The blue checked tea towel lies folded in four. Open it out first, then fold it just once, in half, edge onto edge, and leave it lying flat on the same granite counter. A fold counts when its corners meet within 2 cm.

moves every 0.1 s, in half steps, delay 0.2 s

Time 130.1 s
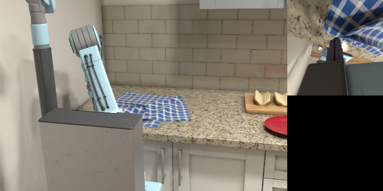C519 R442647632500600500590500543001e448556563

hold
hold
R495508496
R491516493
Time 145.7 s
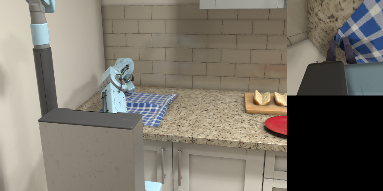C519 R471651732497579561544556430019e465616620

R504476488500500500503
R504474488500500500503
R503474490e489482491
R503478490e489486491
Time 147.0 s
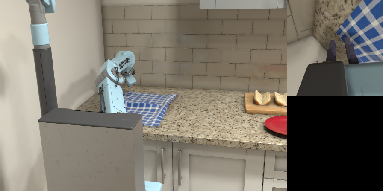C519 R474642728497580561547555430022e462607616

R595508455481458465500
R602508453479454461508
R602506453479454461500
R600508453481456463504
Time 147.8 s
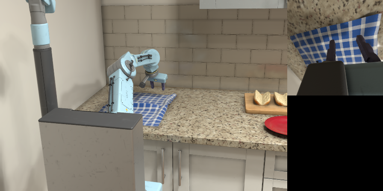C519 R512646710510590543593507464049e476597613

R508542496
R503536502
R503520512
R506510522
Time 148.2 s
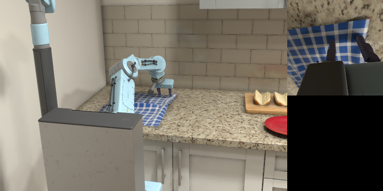C519 R518656708512591540595500470049e478599615

R507510531
R506508532
R503494525
R503474515
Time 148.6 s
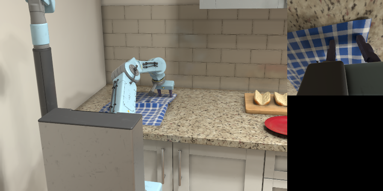C519 R519656711513591540595500470049e480604617

R501446506
R494430498
R477436487496502502500
R457448477492504504496
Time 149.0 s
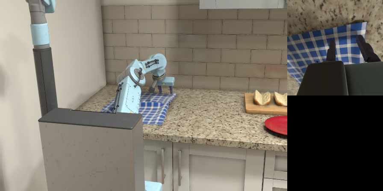C519 R520651715513591540595500470049e486608618

R433460463487508507500
R415470450484510508494
R407476443481510508500
R404476441481510508500e425462472
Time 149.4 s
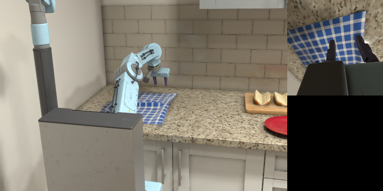C519 R511639710511593535594501467045e481601615

R406476442481510508500e431468472
R403476443481510508495
R406474445481510508500
R406476445481510508500
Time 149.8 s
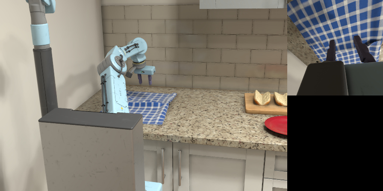C519 R491634697507597522591502459043e464591609

R406476445481510508500
R415478450481508508497
R432484460485506506500
R455490473490504503500
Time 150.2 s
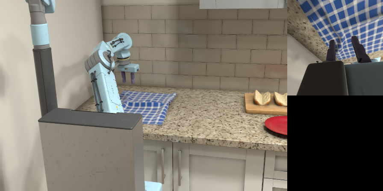C519 R469628684502600507587502452036e452584601

R478496486
R492500497
R500500500499500502500
R500500500
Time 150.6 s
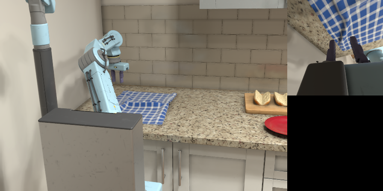C519 R460626679500600501586500449035e449583599

hold
R503502500500502500500
R516506499500510500500
R532512497500522500500
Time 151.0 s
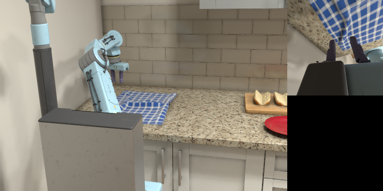C519 R460626679499600500586501449035e450583599

R555520494500538500500e502504504
R575526492500550500503e504506508
R585530492500558500500
R592532493500560500503
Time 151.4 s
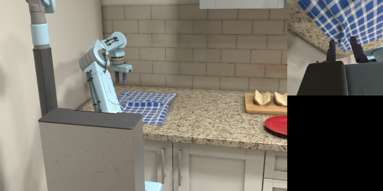C519 R469629678499600500573501432035e450583600

R593534491500562500500
R593534491500562500500
R593532491501562498500
R593532491501562498500e526532528
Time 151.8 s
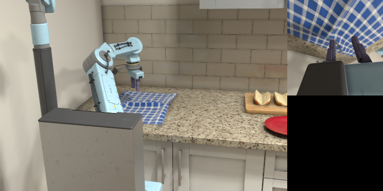C519 R487635677499600500541501409038e454585602

R590534491500562500503e530536530
R585536492500558500500e534534529
R565540495500542500500e524532524
R538548497500524500500e508534519
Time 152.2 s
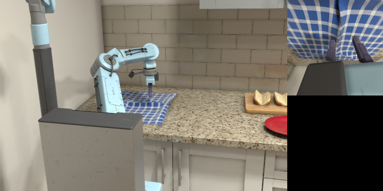C519 R506643675500600501495501400041e460592608

R514548498501510498500e496524512
R504544498e493520509
R500536500
R500530500
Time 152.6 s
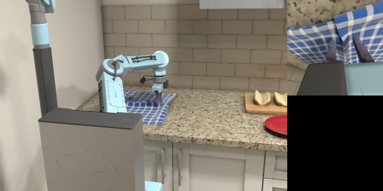C519 R516652674500600501473501404041e463598613

R498518499
R499508502500500500508
R499508504
R501508506500500500515
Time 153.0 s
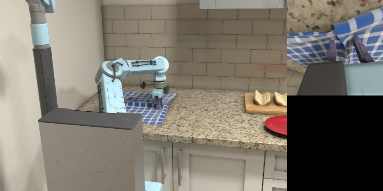C519 R516657674500600501473501404041e462601614

R501508508
R503508510502500501508
R503508510
R503508510502500501510
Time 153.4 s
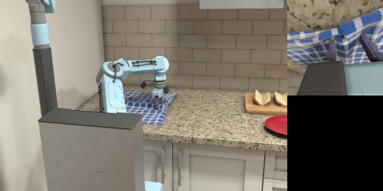C519 R516658675500600500473500404058e464602614

R501508511
R501508511
hold
R500504503
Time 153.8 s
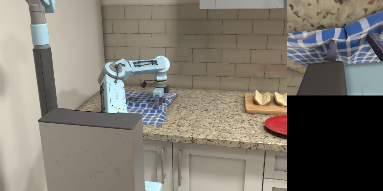C519 R517658677499600501473500404071e465603615

R500490503
R500470503
R498446499501500498500
R494432498501498498497
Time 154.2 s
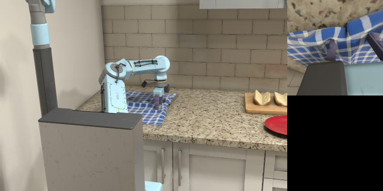C519 R517657678499600501473500404072e466602615

R477438497500488500500
R456446494500476500492e477468480
R429456491500462500500
R410464489500452500495
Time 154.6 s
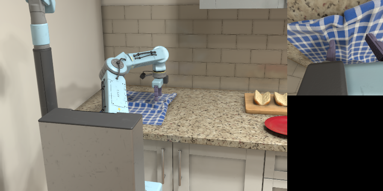C519 R514643677500600501479501402067e465594611

R403468485500446500500
R401468484498446499494
R401468484497448500500
R401468487497448500495e459472461
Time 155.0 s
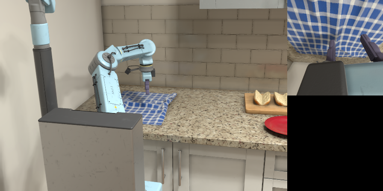C519 R495635674499600501515501401056e454585602

R407470486500450500500e463476463
R413474488500454500500e470478467
R432478490500464500500
R455486493500476500500
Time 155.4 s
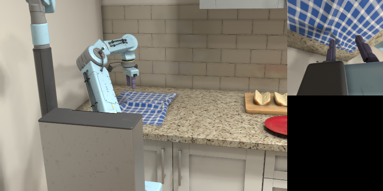C519 R476629671500600501547501412047e447580595

R477494497
R493498499499496502497
hold
hold
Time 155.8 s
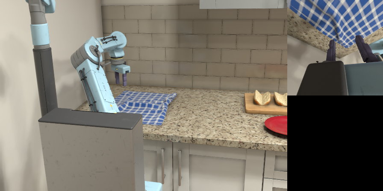C519 R465626670500600501564501423047e444577591

hold
hold
hold
R510508487500496500500
R522514469500490500500
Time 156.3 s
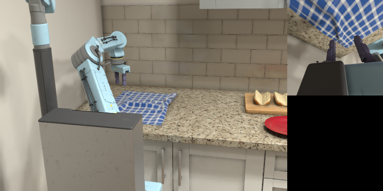C519 R466626670499600500564501423044e444577591

R536522450500482500500
R549528434500474500500
R554534423500470500500e510456452
R558536418500470500500
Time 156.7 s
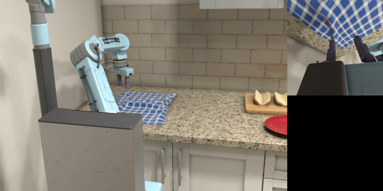C519 R470629664499600500570501428044e445573587

R558538418500470500500
R558536418500470500500
R559536417498468499500
R558538421498470499500
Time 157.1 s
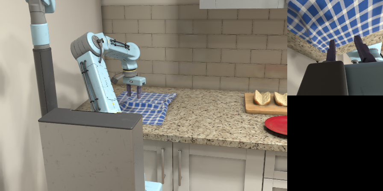C519 R484638645498600501586502448044e451561574

R551542431500474500500e530478478
R542544442500480500500e523488490
R529546462e512500507
R516546482
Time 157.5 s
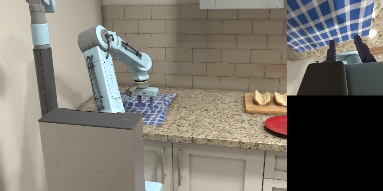C519 R495645630498600500594502466044e457556570

R506542495
R502536497
R498524486
R494512475
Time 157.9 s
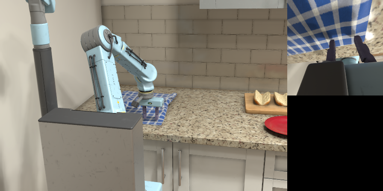C519 R499655625498600500595502470044e458558573

R491508465
R493504464
R494482472
R496456489
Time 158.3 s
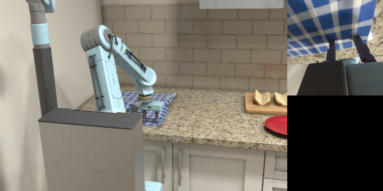C519 R498658620499600500595501470044e459556569

R493440499e501480456
R484440508500502500500e496484459
R458452518500522500500e478494473
R435466528500546500497e454506487
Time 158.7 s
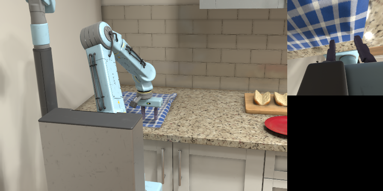C519 R497650617499600500595501469044e459552562

R413478537500558500500e433518499
R405484541500558500500e422526506
R401486543500558500500
R401488540500560500497
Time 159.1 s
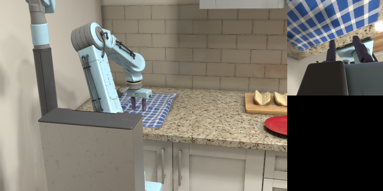C519 R484641622499600501583501444041e450553559

R403488541500560500500
R403488541500558500500
R407488539499556502500e427552512
R415488535500552503500
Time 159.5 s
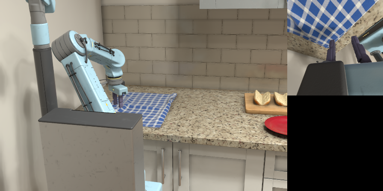C519 R460638632500600500545500411038e429564561

R434492530500542500500
R456496521500528500497
R480498510500514500500
hold
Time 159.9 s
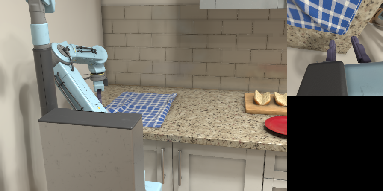C519 R443636639500600500511500401038e418573563

R500500500
hold
hold
hold
R512504514502482501500
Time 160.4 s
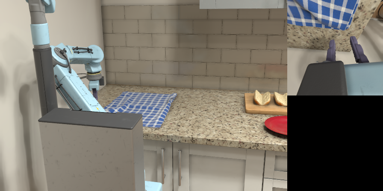C519 R442636640500600500508500400035e418573563

R524510531502464501504
R536516545500448500500
R538520552500436500504
R542520557502432501500e549504558
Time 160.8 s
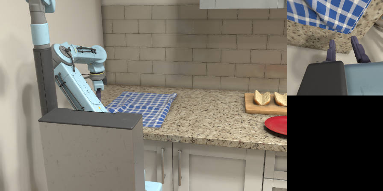C519 R445637645499600500526501403039e421572566

R544520557502430501500e549510558
R543520556500432500500
R541522555500434500503
R533534543502448501500
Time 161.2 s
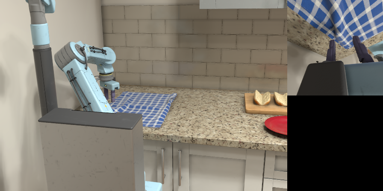C519 R454642657499600500570501429041e432573578

R521546529502466501500
R509550515500484500500
R502550504
R501544498501500498500
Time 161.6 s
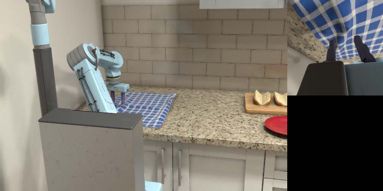C519 R460649665498600500590502456044e440577589

R500534500
R500520500
R498506499500500500506
R493506502
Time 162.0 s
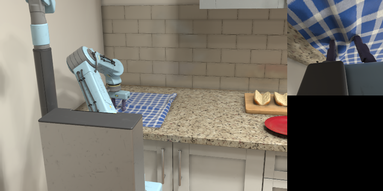C519 R460657665499600501590501457044e439580591

R489506504499500502511
R488506506e489510504
R488506506502500501506
R485506506502500501500
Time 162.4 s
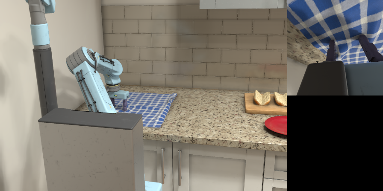C519 R459657666499600500590501457055e438581592

R488506506500500500506
R488506506
R486506505
hold
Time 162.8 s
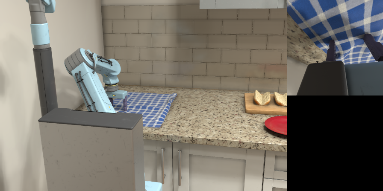C519 R457657667500600501590501457065e437582592

R493502502
R496490502
R497474500
R501450498
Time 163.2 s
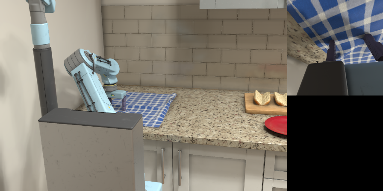C519 R455657668499600500590501457066e437582592

R500438497500502503500
R494440488499512502500
R487446477500522500495
R478456460500538500500
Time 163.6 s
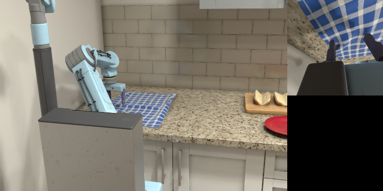C519 R455647667498600501590502456066e439579590

R474464449500552500493e462482451
R470472444498558499500
R468474443498560499497
R470472441498560499500
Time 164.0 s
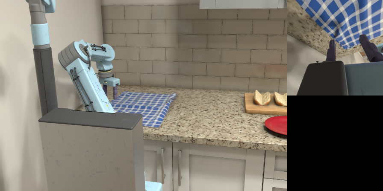C519 R450638658499600501571502430056e434573581

R470474441498558499500
R475480453500546500500
R483486469500532500500
R491492483497518500500
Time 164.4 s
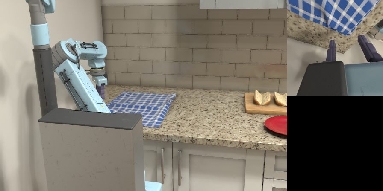C519 R444632645500600501536501407053e426570568

R496498495497506500497
R500500500500500500500
hold
hold
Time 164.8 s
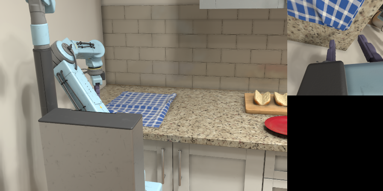C519 R442630642499600500525500403050e424569564

hold
R501490493500498500504
R500478480500496500511e502486478
R503462464500494500500
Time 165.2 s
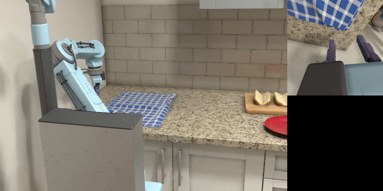C519 R442630642499600500525500403053e424569563

R503450454500492500508
R504444450500492500500
R502448451500494500505
R501460463498494499500
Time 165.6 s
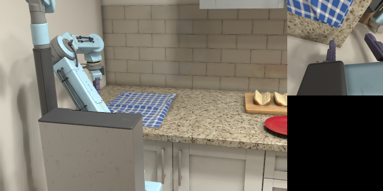C519 R443620633499600501530501405069e428561553

R502472474
R501486488500498500500
hold
hold
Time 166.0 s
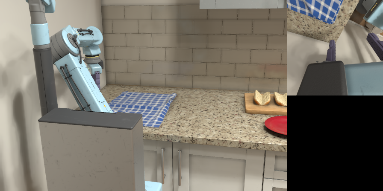C519 R443613627499600500533501406072e432557546

R499500502
hold
hold
hold
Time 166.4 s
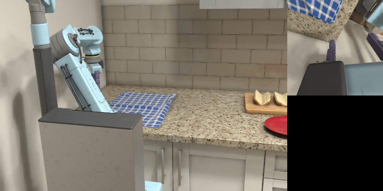C519 R443613627499600500533501406072e432557546

hold
hold
hold
hold
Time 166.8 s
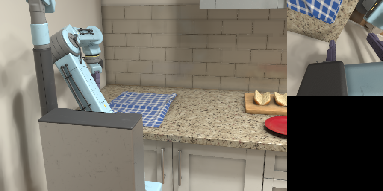C519 R443613627499600500533501406072e432557546

hold
hold
hold
hold
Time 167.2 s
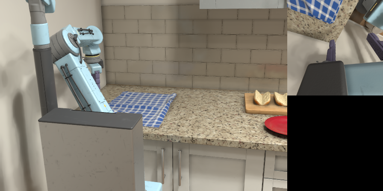C519 R443613627499600500533501406072e432557546

done
